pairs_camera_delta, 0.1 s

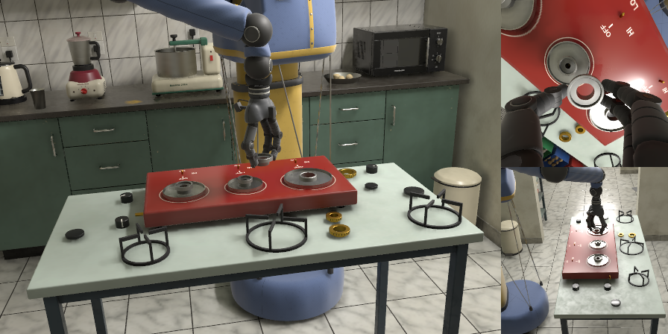R 33 -31 1488, 4 94 35, 58 -31 75, 54, tips 0 -39 176, 15 38 178, -15 38 178. Base. Camera 632, -5 -94 -34

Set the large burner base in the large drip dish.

position x=+45 y=-6 z=+5 rotation rx=+0.0 ry=+0.0 rz=-0.3 grip=-15 thumb thumb_x=+0 thumb_y=+16 thumb_z=-3 index index_x=+0 index_y=-13 index_z=-2 middle middle_x=+0 middle_y=-12 middle_z=-2 | base forward=+0 left=+0 turn_left=+0.0
